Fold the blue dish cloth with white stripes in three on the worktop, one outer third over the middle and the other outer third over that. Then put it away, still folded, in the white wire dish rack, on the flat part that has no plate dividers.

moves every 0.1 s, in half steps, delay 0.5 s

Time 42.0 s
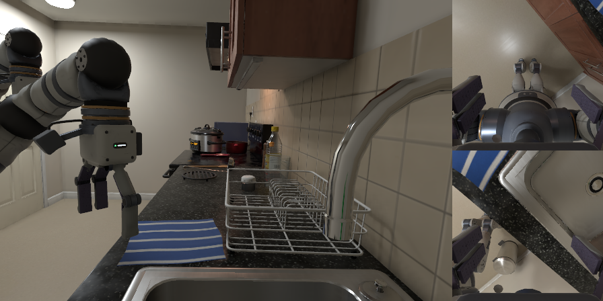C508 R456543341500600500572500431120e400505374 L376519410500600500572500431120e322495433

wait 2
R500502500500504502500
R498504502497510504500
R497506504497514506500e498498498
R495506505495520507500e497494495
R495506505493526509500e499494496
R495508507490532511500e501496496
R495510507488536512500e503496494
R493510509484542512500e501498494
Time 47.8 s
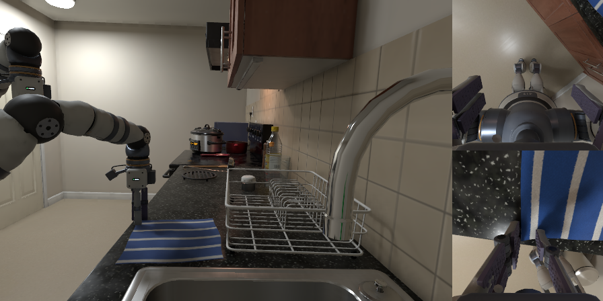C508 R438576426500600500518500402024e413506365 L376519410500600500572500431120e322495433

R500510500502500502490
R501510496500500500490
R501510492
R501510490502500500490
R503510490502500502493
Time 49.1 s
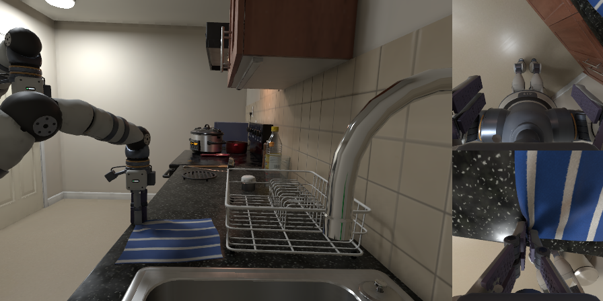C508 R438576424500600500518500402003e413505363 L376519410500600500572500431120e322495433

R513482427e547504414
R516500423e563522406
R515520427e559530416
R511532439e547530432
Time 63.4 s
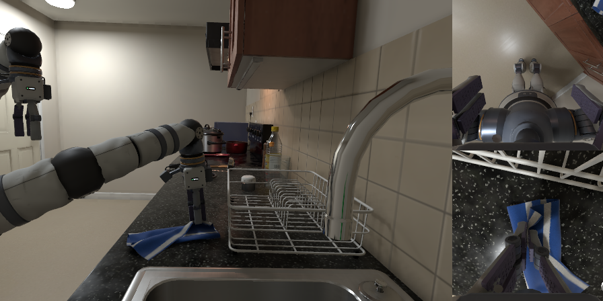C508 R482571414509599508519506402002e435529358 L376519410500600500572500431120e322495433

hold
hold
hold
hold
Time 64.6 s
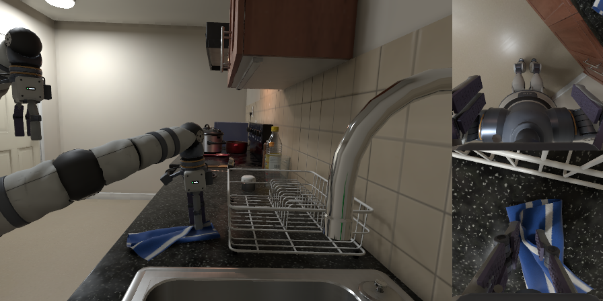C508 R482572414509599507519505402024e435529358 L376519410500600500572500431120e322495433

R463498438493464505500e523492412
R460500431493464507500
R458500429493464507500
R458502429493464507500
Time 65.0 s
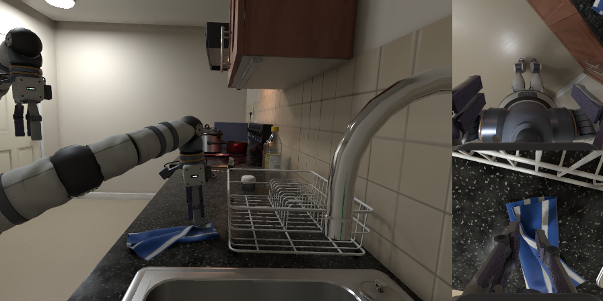C508 R480565411508599507522505403024e435525354 L376519410500600500572500431120e322495433

R458500429493466507500
R460500433493468507500
R474500458495478505500
R490502484
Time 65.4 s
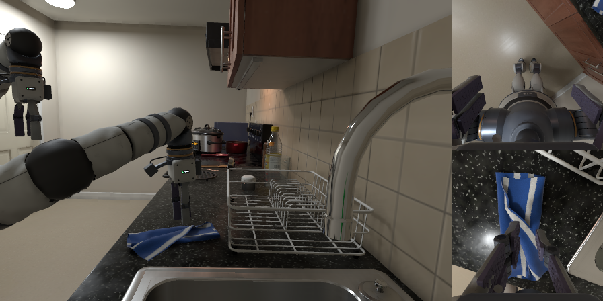C508 R472563398505600505546502411024e439523336 L376519410500600500572500431120e322495433

hold
hold
R487522492498488502500e507516491
R475544488498476500500
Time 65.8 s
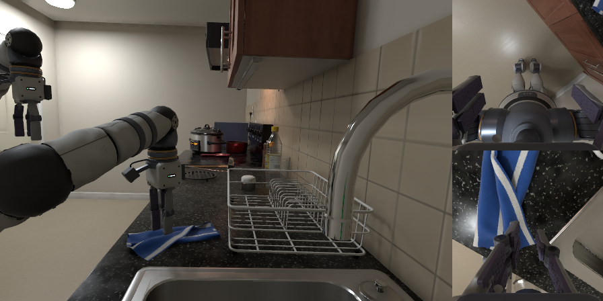C508 R464564384501600501566500425024e439524322 L376519410500600500572500431120e322495433

R477550489500478500500
R485542492500486500500
R492536497
R498532500
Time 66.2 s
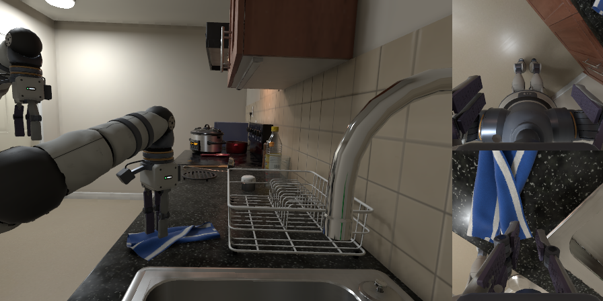C508 R463564383500600501568501426024e440525322 L376519410500600500572500431120e322495433

R500518500
R500512498500500502500
hold
hold
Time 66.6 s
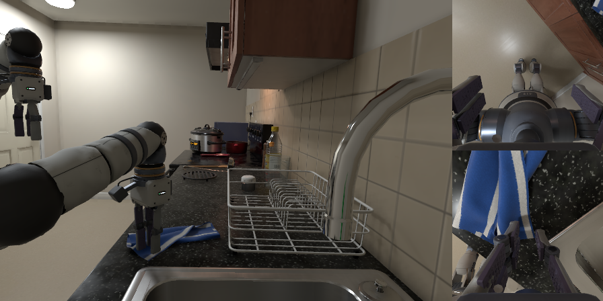C508 R459574381501600500577499436024e441529317 L376519410500600500572500431120e322495433

R500512500500500500490
R500512500500500500490
R495512503498500500490
R493512505
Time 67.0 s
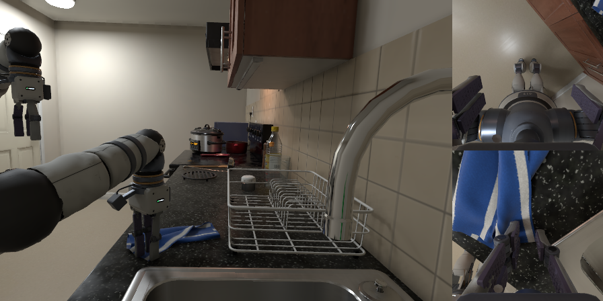C508 R459576381500600501577500436024e441530317 L376519410500600500572500431120e322495433

R491512507
R493512507500500500491
R495510505500500500493
R498508502500500502493
R498506502500500502493
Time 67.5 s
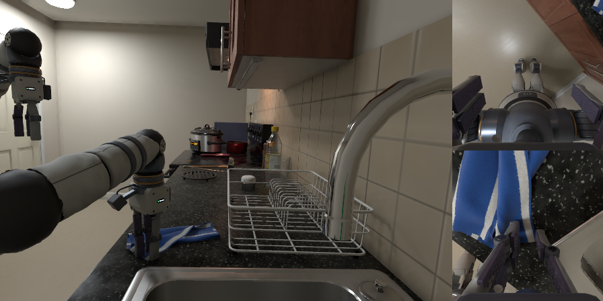C508 R458576382500600500577500436023e441529317 L376519410500600500572500431120e322495433

R502498502500502500494
R509470509500510500500
R513442518500520500500
R502438529500530500500e492472539
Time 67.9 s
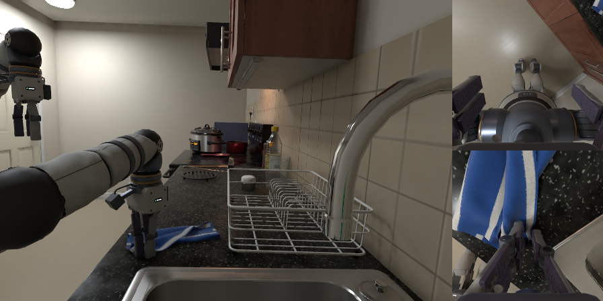C508 R457576383500600500577500436013e441529318 L376519410500600500572500431120e322495433

R484454536500538500500
R474472541500540500495
R469484546500540498500
R467500548500538500500
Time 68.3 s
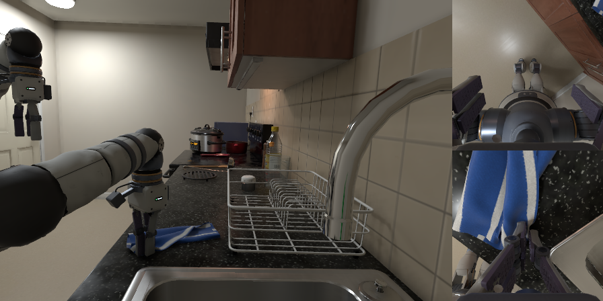C508 R458572384500600500574500433004e440526321 L376519410500600500572500431120e322495433

R464512549500536500500
R461524543502530500500
R459532532502522500500e501504518
R463532515502512502500
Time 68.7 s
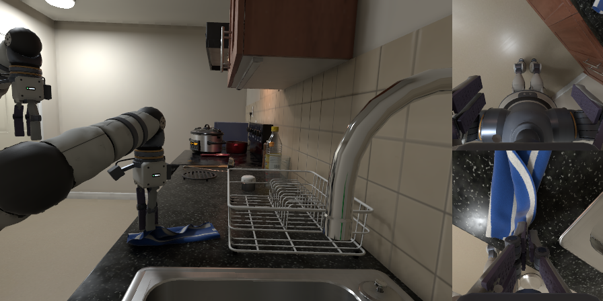C508 R455563392500600500553500415002e438521329 L376519410500600500572500431120e322495433

R471530502
R484518498
R494506499500500500500
hold
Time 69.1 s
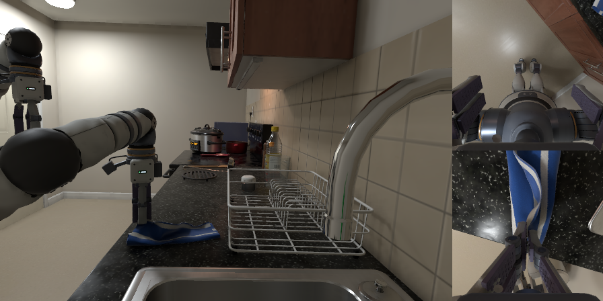C508 R447566401501600500531500405002e437519336 L376519410500600500572500431120e322495433

hold
R500500498500500500530
hold
hold
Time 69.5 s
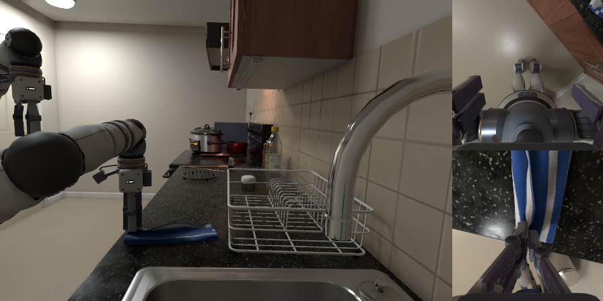C508 R442571402500600500528501404002e437520335 L376519410500600500572500431120e322495433

hold
hold
hold
R500496502
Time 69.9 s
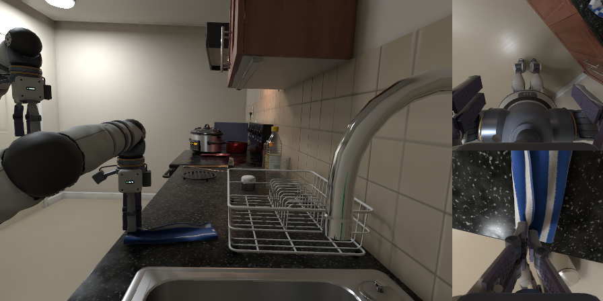C508 R441571402500600500528500404002e437520335 L376519410500600500572500431120e322495433

R500476502
R498454498
R495456477
R494472461500492500500
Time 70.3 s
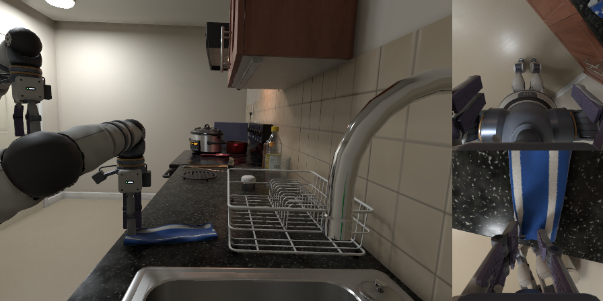C508 R442571402500600500528500404032e437520335 L376519410500600500572500431120e322495433

R497488467500456500500e506508473
R498496488498418500500e511518494
R500502500498398500500
R500500500500394500500
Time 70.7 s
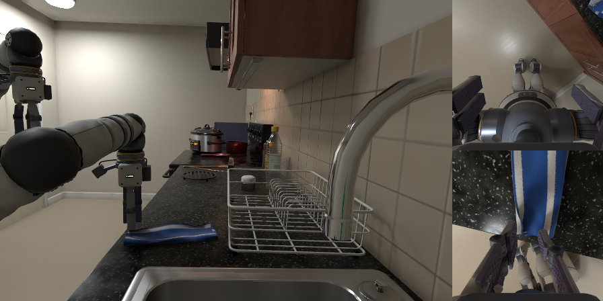C508 R441565402500600501528500404032e436517334 L376519410500600500572500431120e322495433

R500500498500392500500
R500500500500392500500e509518505
R500502502500392500500
R500502500500400500500
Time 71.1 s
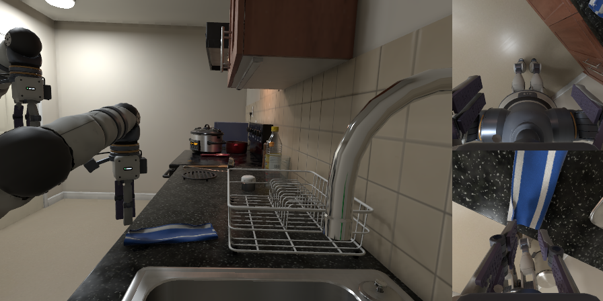C508 R440562396500600501563500423032e437520330 L376519410500600500572500431120e322495433

R500500500500436498500
R500500500
hold
hold
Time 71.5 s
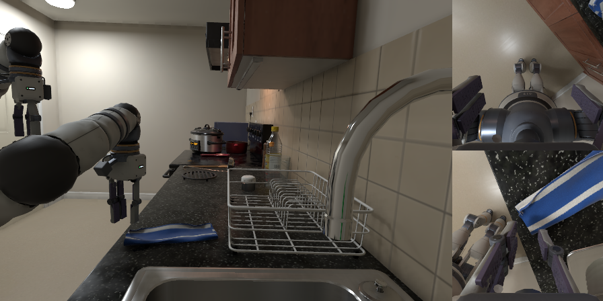C508 R440562396499600501600501490032e439523331 L376519410500600500572500431120e322495433

R499526508501500494500
R500550514502500488500e510520501
R500554512504500488500
R501542508
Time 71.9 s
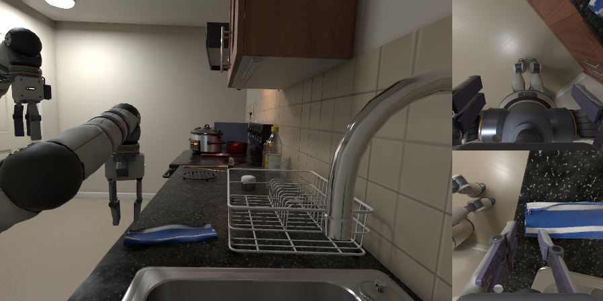C508 R441562396500600501596500528032e439523331 L376519410500600500572500431120e322495433

R499536504500500498500
R500532502
R500520500
hold
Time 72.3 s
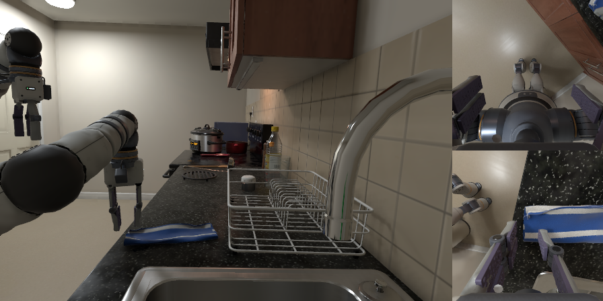C508 R440569398505600501596495528032e441526331 L376519410500600500572500431120e322495433

hold
R502508500500500500468
hold
R508510501
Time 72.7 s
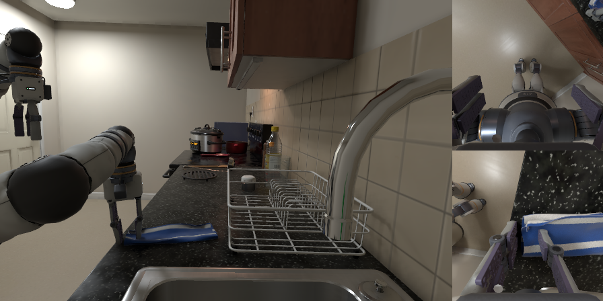C508 R440576399507600502596492528032e442528331 L376519410500600500572500431120e322495433

R512510502
R518510505
R514508504
R508506501
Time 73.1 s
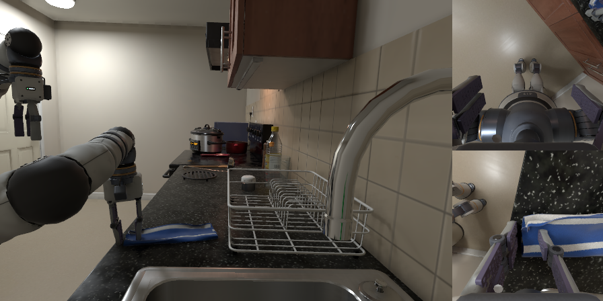C508 R440576399507600502596493528032e442528331 L376519410500600500572500431120e322495433

R506504501
R504502501
R504496499
R509474497500496498500
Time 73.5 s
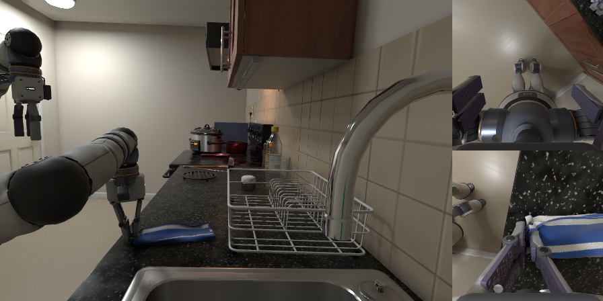C508 R443576400507600502596493528003e442528332 L376519410500600500572500431120e322495433

R517450496503492496500
R525424498503490494500
R531410497503488492500e487472506
R533402497501486490500e484470512
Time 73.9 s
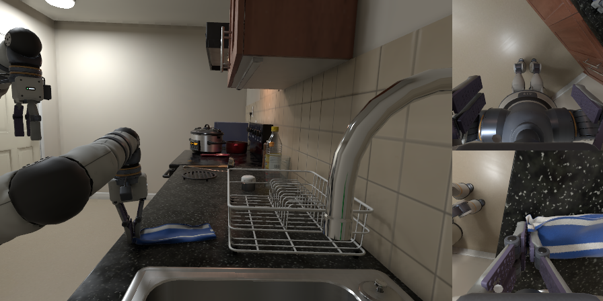C508 R443576400507600502596493528003e442528332 L376519410500600500572500431120e322495433

R535400497501486490500e480466515
R536402499504486488500e477464519
R540402504506488485500e473462520
R543404509510492477500e472462522
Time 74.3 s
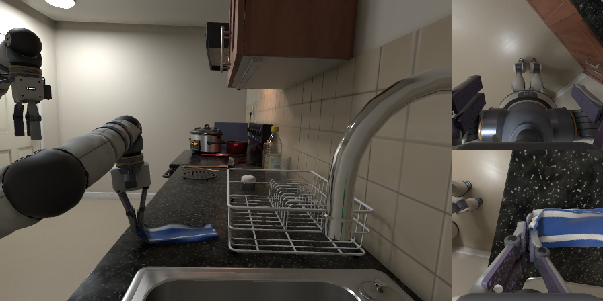C508 R447564399509599505594490533003e439523332 L376519410500600500572500431120e322495433

R545404513512496472500e471464520
R546406519513496470500
R547410521515496468500
R545416523517494468500
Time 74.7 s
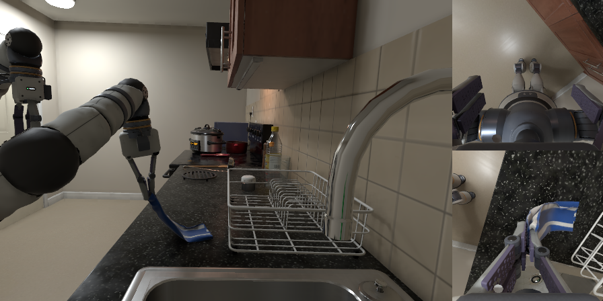C508 R455543399515598509589483542003e435516336 L376519410500600500572500431120e322495433

R541426522519490468500
R537434524519486468500
R535442523521482471500
R535446525521480471500
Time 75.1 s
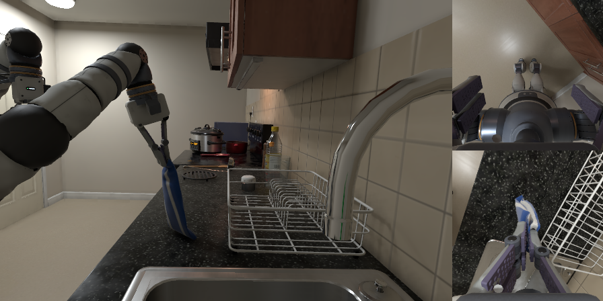C508 R464523402531593517583464544002e428509341 L376519410500600500572500431120e322495433

R535448525521482471500
R536450528521482471500e513512484
R538456528523482471500
R544468531525482471500
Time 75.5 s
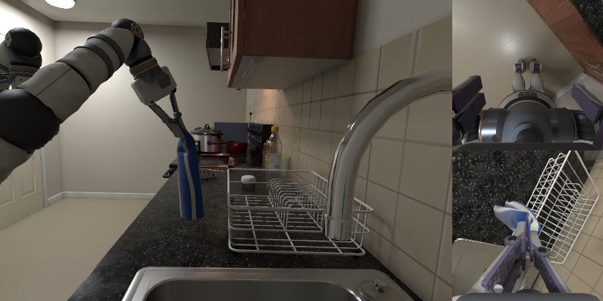C508 R472508407547582532569443544002e425505341 L376519410500600500572500431120e322495433

R546478533524482473500
R548486533528482476500
R550494534530484478500
R551502534530484478500
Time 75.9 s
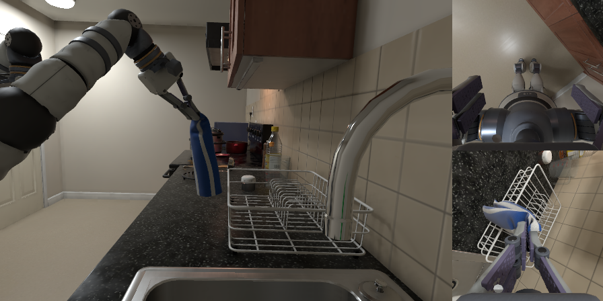C508 R479497412556566550550425543002e427507339 L376519410500600500572500431120e322495433

R553508536530484478500
R555512539532484478500
R555512537532486478500e534556505
R555510537529486480500
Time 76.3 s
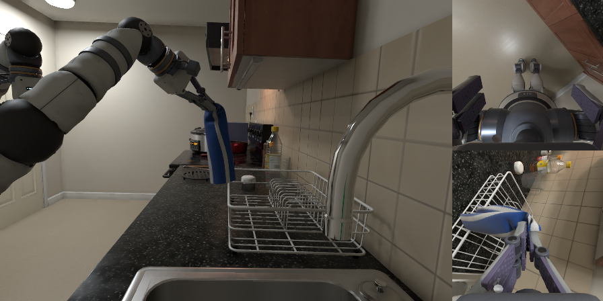C508 R489493419559546567531411533002e432513335 L376519410500600500572500431120e322495433

R553510534527486480500
R551508534527486480500
R550510530527490482500
R534510519518496489500
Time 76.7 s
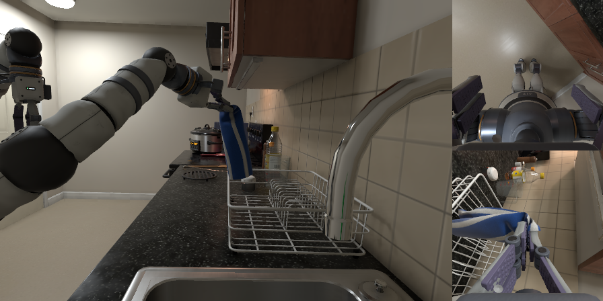C508 R500495427555522580515403517002e439523335 L376519410500600500572500431120e322495433

R515506508
hold
hold
hold
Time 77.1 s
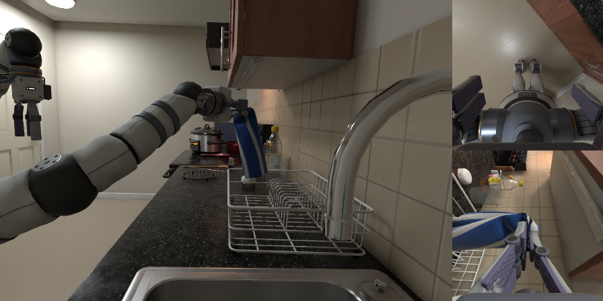C508 R511497434548500588501400499002e441532344 L376519410500600500572500431120e322495433

hold
hold
hold
hold
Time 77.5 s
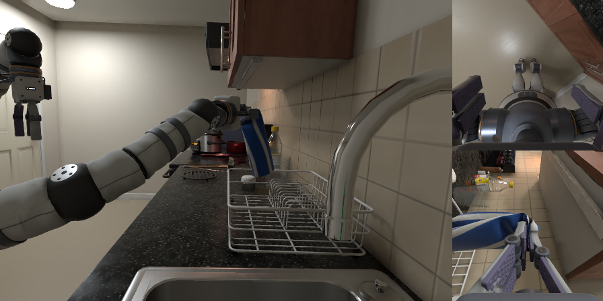C508 R513497436547493588498400494002e441533346 L376519410500600500572500431120e322495433

hold
hold
hold
hold
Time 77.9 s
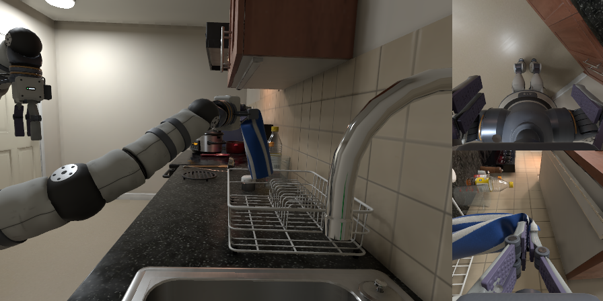C508 R514498436547493588498400494002e441533346 L376519410500600500572500431120e322495433

hold
hold
hold
hold
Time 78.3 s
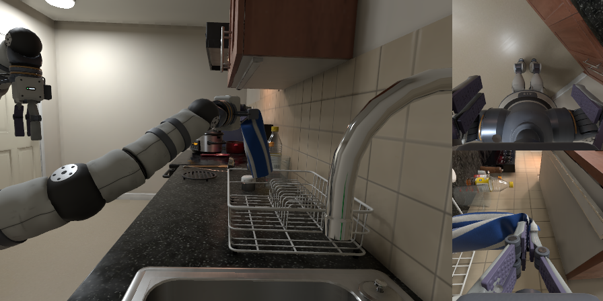C508 R514498436547493588498400494002e441533346 L376519410500600500572500431120e322495433

hold
hold
hold
hold
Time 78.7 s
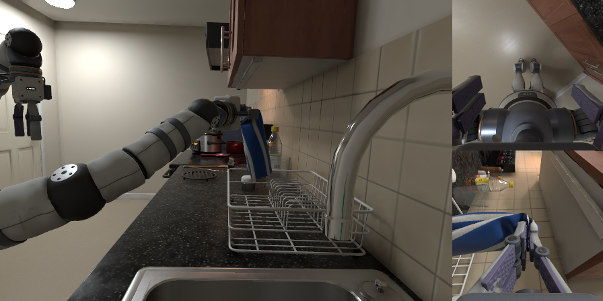C508 R514498436547493588498400494002e441533346 L376519410500600500572500431120e322495433

hold
hold
hold
hold
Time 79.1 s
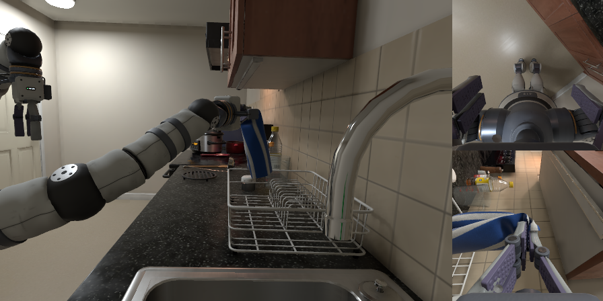C508 R514498436547493588498400494002e441533346 L376519410500600500572500431120e322495433

hold
hold
hold
hold
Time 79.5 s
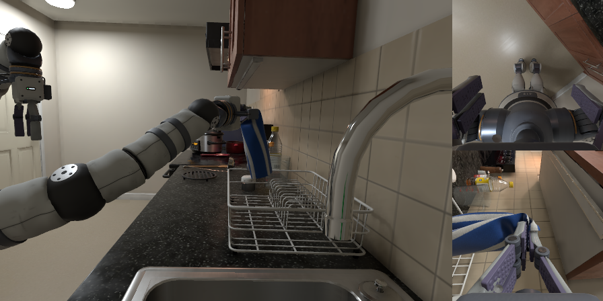C508 R514498436547493588498400494002e441533346 L376519410500600500572500431120e322495433

hold
hold
hold
hold
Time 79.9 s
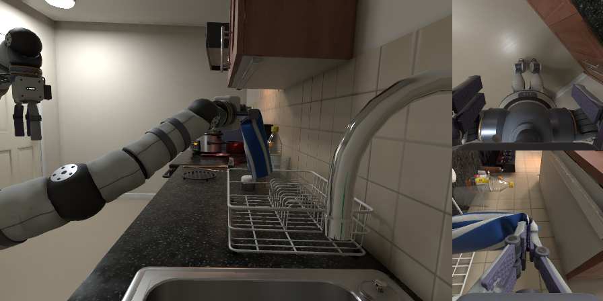C508 R514498436547493588498400494002e441533346 L376519410500600500572500431120e322495433

hold
hold
hold
hold
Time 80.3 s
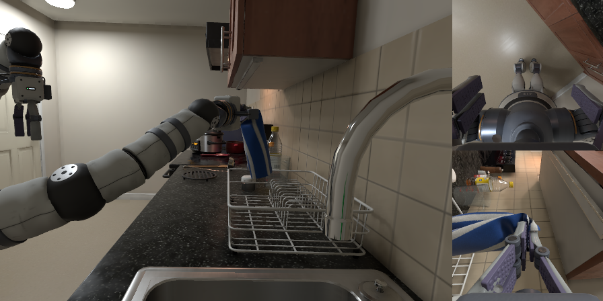C508 R514498436547493588498400494002e441533346 L376519410500600500572500431120e322495433

hold
R501530506494496501500
R502562512487494504500
R502578516485494504500
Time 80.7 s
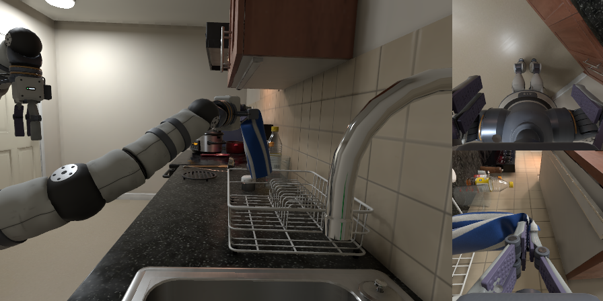C508 R514498436547493588498400494002e441533346 L376519410500600500572500431120e322495433

R500576514483494504500
R499574506481494505500
R501570494479494507500
R501564480475494504500
R500558472473494504500
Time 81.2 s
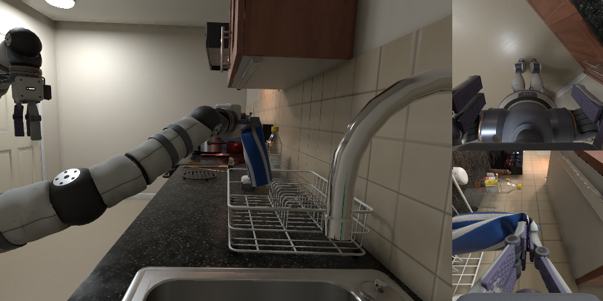C508 R514508438544500590500400500002e442536346 L376519410500600500572500431120e322495433

R499550464473494504500e502506486
R500548460473494504500e504502486
R500546458473494504500e502496488 Le500500500
R501544456471494504500
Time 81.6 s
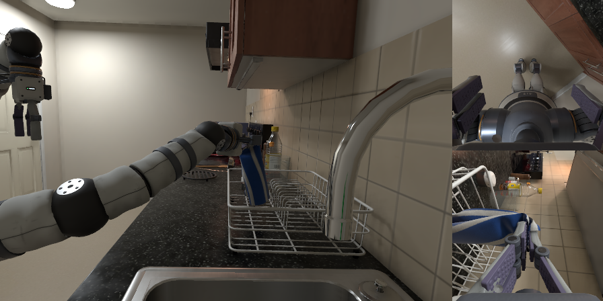C508 R514523437540515590503401515002e444539344 L376519410500600500572500431120e322495433

R501550456469496503500
R501536454472496500500
R499542451469496501500
R499538453469496501500
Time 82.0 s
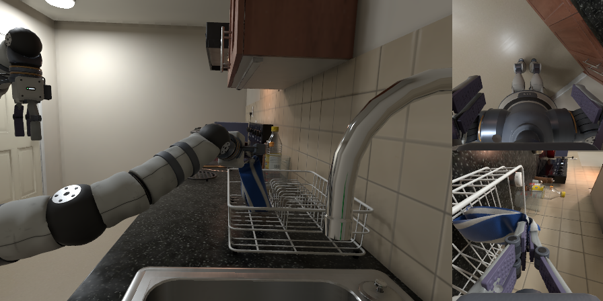C508 R514532429536533587504406534002e445540340 L376519410500600500572500431120e322494433

R501536456467498501500
R500534458466500499500
R499528464464500497500
R499526467462500496500
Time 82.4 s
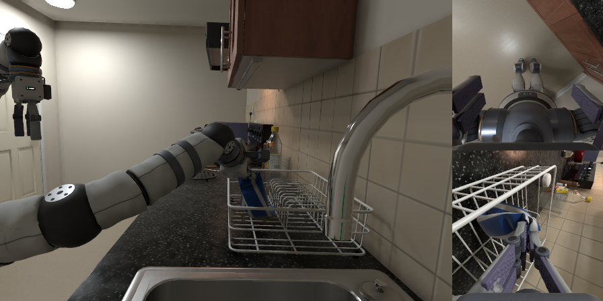C508 R515542419533551580503415553002e445539337 L376519410500600500572500431120e322495433

R499524469462500494500
R499524469462502494500
R499524469462500494500
R501526468460500496500
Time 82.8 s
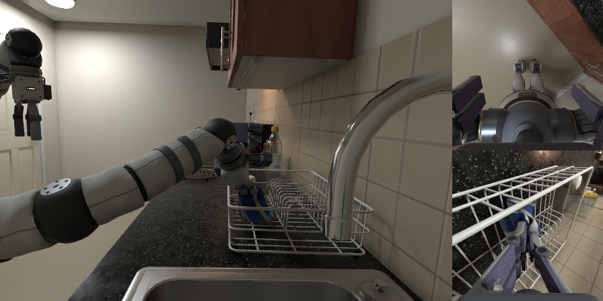C508 R515549410533567566502430571002e444536337 L376519410500600500572500431120e322495433

R501526468460502496500
R498522471464502495500
R499514482476500496500
R499506494
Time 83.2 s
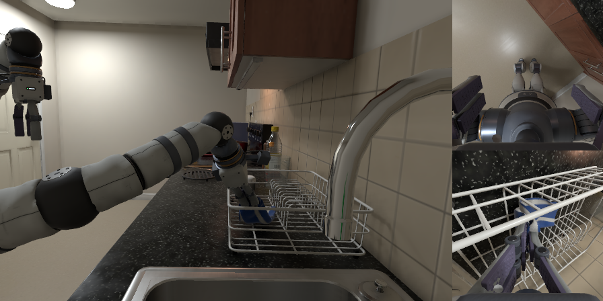C508 R515555403536581546499451587002e442533340 L376519410500600500572500431120e322495433

hold
hold
R500500500500500500524
hold
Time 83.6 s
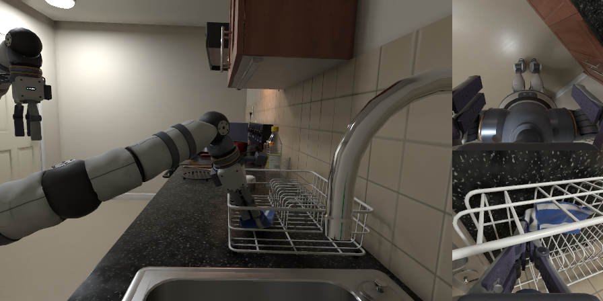C508 R515559397539588526499472596002e441531345 L376519410500600500572500431120e322495433

hold
hold
hold
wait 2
R493478493
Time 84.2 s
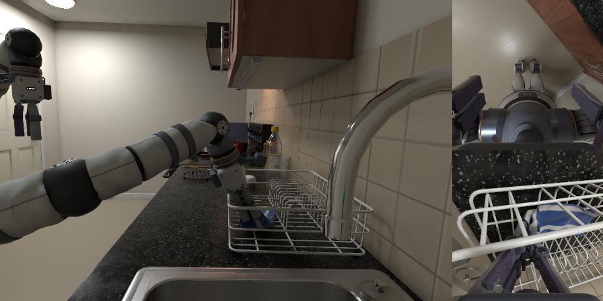C508 R515559398539588525499473596004e441531346 L376519410500600500572500431120e322495433

R482442483
R469416475
R462412472e485464480
R456418469e488468470
